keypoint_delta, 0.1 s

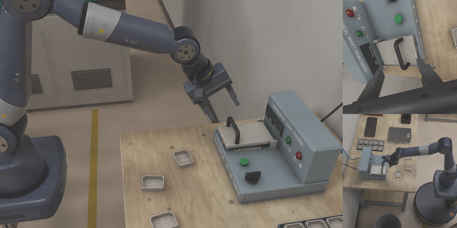R 139 515 730, 50 86 9, -85 51 -15, 67. Camera 694, 0 59 81, 100 0 0

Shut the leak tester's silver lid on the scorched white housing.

R488478498503498500495502499
